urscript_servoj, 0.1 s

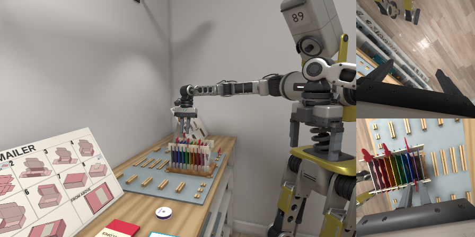R joints 79 65 -79 89 -87 78 -32, 496 -347 184, 16 21 -96, 81 -58 0, 18. L joints 80 66 -66 132 -83 104 -114, 320 240 252, 0 0 -100, 0 100 0, 110. Torso joints 471. Base. Camera 807 680 441, -26 -95 -17, -96 27 -2
servoj([1.3812, 1.1384, -1.3790, 1.5465, -1.5134, 1.3596, -0.5603]) # right
rq_move(214) # right
servoj([1.3924, 1.1512, -1.1448, 2.3003, -1.4490, 1.8134, -1.9930]) # left
rq_move(0) # left
set_torso([0.471])
set_base([0.000, 0.000, 0.0000])

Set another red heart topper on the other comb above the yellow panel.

servoj([1.4090, 1.1757, -1.3659, 1.6008, -1.5089, 1.4116, -0.5361]) # right
servoj([1.3928, 1.1511, -1.1446, 2.3014, -1.4485, 1.8137, -1.9917]) # left
